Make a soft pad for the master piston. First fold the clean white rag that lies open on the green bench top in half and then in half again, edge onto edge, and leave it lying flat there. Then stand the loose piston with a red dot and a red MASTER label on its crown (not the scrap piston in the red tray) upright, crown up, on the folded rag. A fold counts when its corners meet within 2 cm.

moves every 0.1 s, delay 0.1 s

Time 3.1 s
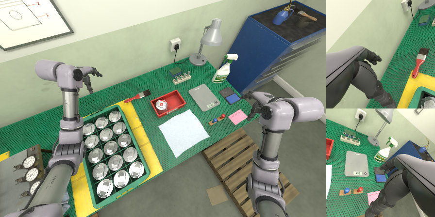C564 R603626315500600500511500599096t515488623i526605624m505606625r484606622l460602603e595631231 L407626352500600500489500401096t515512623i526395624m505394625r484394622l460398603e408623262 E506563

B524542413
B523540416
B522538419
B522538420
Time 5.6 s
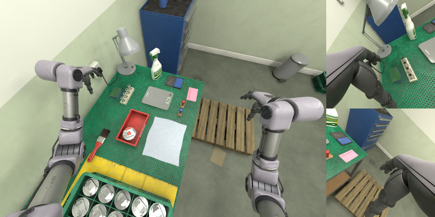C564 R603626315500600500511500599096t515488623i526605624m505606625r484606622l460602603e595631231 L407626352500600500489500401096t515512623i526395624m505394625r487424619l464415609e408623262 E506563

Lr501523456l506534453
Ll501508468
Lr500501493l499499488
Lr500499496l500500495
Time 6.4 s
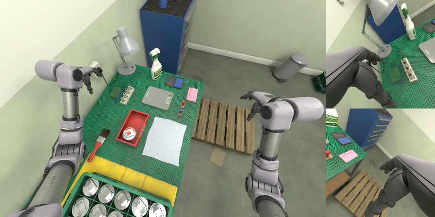C564 R603626315500600500511500599096t515488623i526605624m505606625r485597623l461599605e595631231 L407626352500600500489500401096t515512623i526395624m505394625r489460566l473462559e408623262 E506563

Rr503451447l511442462
Rl506466453
Rl501491468
Rr500499493l500501487
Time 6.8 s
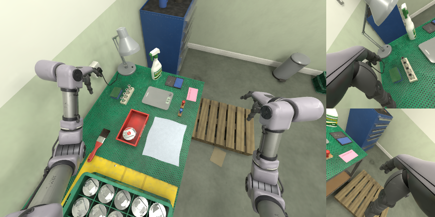C564 R603626315500600500511500599096t515488623i526605624m505606625r489539572l473537567e595631231 L407626352500600500489500401096t515512623i526395624m505394625r489460566l473462559e408623262 E506563

Rt500501500i500499500m500499500r500501496l500500495 Lt500499500i500501500m500501500
R500498507504500500500t500504501i500496501m500495500 L503499504504501499500t500496501i500504501m500505500
R501494515509499501500t500507501i499493501m500492500 L506498509509501499500t500493501i499507501m500508500
R501490524514499502500t500510501i499491501m500490500 L509495515515502498500t500490501i499509501m500510500
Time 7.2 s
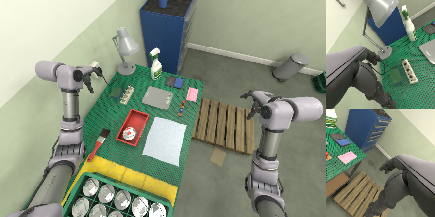C564 R603625317500600504511496599096t515490624i526603625m505603625r489540566l473538560e595632231 L408626354501600504488504401096t515510624i526397625m505397625r489460566l473462559e407623261 E506563

R502485531519499502500t500511501i499490500m500489500 L511491521520502496500t500489501i499510500m500511500
R501480535523499502500t500511500i499490500m500489500 L511486525523502495500t500489500i499510500m500511500
R502476535525499502500t500511500i499490500m500489500 L510482526525502495500t500489500i499510500m500511500
R503473534527499502500t500511500i499490500m500489500 L510477525527501494500t500489500i499510500m500511500
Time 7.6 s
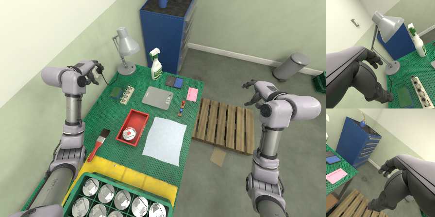C564 R604618331496595531509470595071t515503625i524590626m505590625r489540566l473538559e595631231 L413621364506595532486532406072t515497625i524410626m505410625r489460566l473462559e408626258 E506563

R504471531528499502500t500511500i499489500m500489500 L509474522527501493500t500489500i499511500m500511500
R504469525527500502500t500511500i499490500m500489500 L507472518526501493500t500489500i499511500m500511500
R504467522527500501500t500510500i499489500m500489500 L506471515527501493500t500490500i499511500m500511500
R504465518527500501500t500509500i499489500m500489500 L504469511527500493500t500491500i499511500m500511500
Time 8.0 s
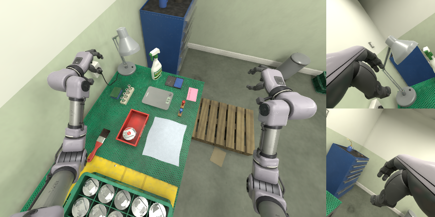C564 R605605345494577563510437577045t515516625i523577626m505576625r489540566l473538559e596631230 L416609374515576564490565425045t515484625i523423626m505424625r489460566l473462559e408629255 E506563

R504465514528499502500t500509500i499494500m500495500 L503468507527500493500t500491500i499506500m500505500
R504465508528499502500t500503500i500495500m500496500 L501467503527500493500t500497500i500505500m500504500
R505465504527500501500t500504500m500498500 L499468500527499493500t500496500m500502500
R505466499527501501500t500504499i500495499m500496499r500500499 L497469496526499493500t500496499i500504499m500504499
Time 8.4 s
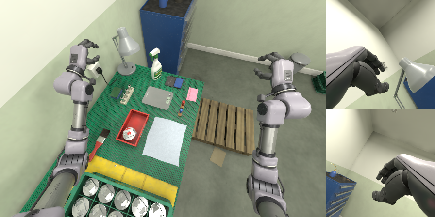C564 R607589350491548588511413548028t515525625i522568626m505568625r489540566l473538559e595632230 L417594377521544587497589455029t515475625i522432626m505432625r489460566l473462559e409631252 E506563

R505467496527500502500t500501500i500499500m500499500r500500499 L496470492526499493500t500499500i500501500m500501500
R504468491528500502500t500501500r500500499 L495470488526499492500t500499500
R505469487527501501500r500500501 L494473485526498492500i500499500
R504472483527501501500i500501500r500500501 L493473481527498493500
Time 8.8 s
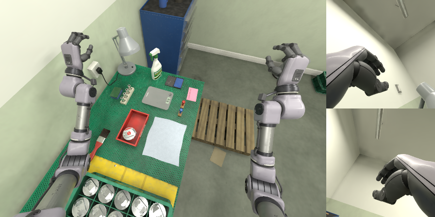C564 R609574348491511599513402512025t515527624i522566626m505567625r489540565l473538559e594632230 L416580374522508597507599490025t515473624i522434626m505433625r489460566l473462559e410633251 E506563

R504474479527501501500 L494475477526497496500
R498475473527500498500 L504477473525498503500
R489477469525499492500 L517480472522499511500
R476484473520498486500 L531488476518502517500
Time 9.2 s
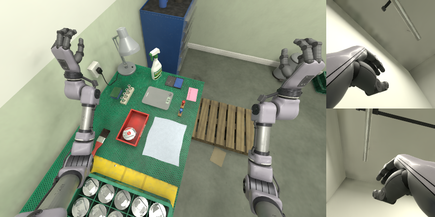C564 R609562339491474596511404475025t515527625i522567626m505567625r489540566l473538559e593633230 L415569363519473594507596526025t515473625i522434625m505433625r489460566l473462559e413634251 E506563

R466493481513496481500 L539497482512504520500
R458503489506494478500 L545507487508506522500
R453512494501493477500 L549513490505507524500
R450521498497491477500 L552522493502508525500
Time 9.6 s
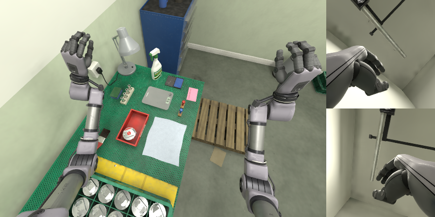C564 R594560331477464590487409460025t515527625i522567626m505567625r489540566l473538559e590634230 L432568356533466588482589542025t515473625i522434625m505433625r489460566l473462559e417635251 E506563

R449527501494490477500 L554528495500510525500
R448536503491489476500 L556537496497511526500
R448543504488489476500 L555543498494512527500
R451551505485489476500 L552551498490512528500
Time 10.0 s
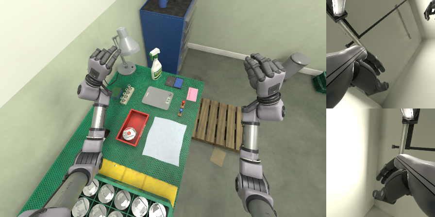C564 R572573331457483588463414465025t515527625i522567626m505567625r489540566l473538559e587636231 L456582353554482582457579545025t515473625i522434625m505433625r489460566l473462559e422636253 E506563

R454556505482490476500 L549556499488512528500
R458563504479490476500 L546562498485512528500
R461569504476491477500 L543567498482511528500
R467573501474492477500 L536570496480510529500
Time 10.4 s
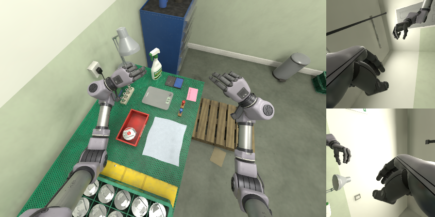C564 R553598333446521581439423480025t515527625i522567626m505567625r489540566l473538559e584637231 L477607352566520572436565540025t515473625i522434625m505433625r489460566l473462559e427635255 E506563

R472577499471494477500 L530572493479509529500
R479579495469496477500 L524574490476508530500
R486579491468499478500 L518573488475507530500
R493578487467501478500 L510570485474505530500
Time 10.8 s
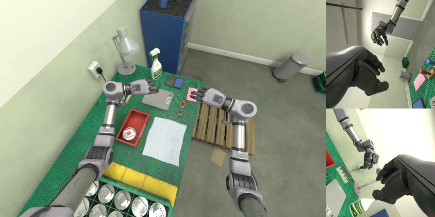C564 R542632331454566559418442502025t515527625i522567626m505567625r489540566l473538559e579638232 L489639348556565551417546532025t515473625i522434625m505433625r489460566l473462559e432634258 E506563

R497576484466503477500 L504567482473504531500
R503570481468505478500 L498560480474502530500
R507561480471506479500 L494550481476501528500
R509549480475506482500 L493538483480500524500
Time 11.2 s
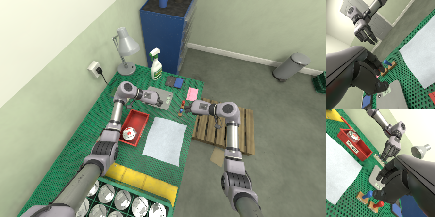C564 R543664323482596523406477526025t515527625i522567626m505567625r489540566l473538559e575640233 L489667339523595519405518524025t515473625i522434625m505433625r489460566l473462559e439632263 E506563

R508534484481506486500 L493525489485500519500
R505518491489504492500 L495512494491500512500
R502507496
hold
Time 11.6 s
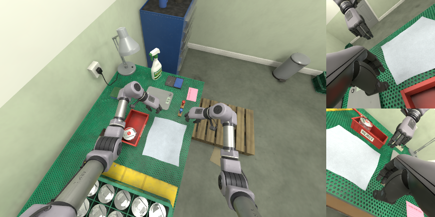C564 R546676316500600500406500535025t515527625i522567626m505567625r489540566l473538559e572640233 L485676334500600500402500522025t515473625i522434625m505433625r489460566l473462559e443628267 E506563

L500500500
R499501500 L500501500
R493509500 L503510497500499500500
R486521500500499500500 L506521493
R481533500 L508534489500499500500
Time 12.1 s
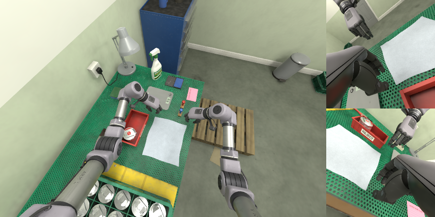C564 R545678316500600500406500535025t515527625i522567626m505567625r489540566l473538559e571640233 L486678334500600500402500522025t515473625i522434625m505433625r489460566l473462559e443628267 E506563

R479541500500499500500 L509542488
R485538499500499500500 L507539492500499500500
R494530499 L503529497
R500520501 L501518501
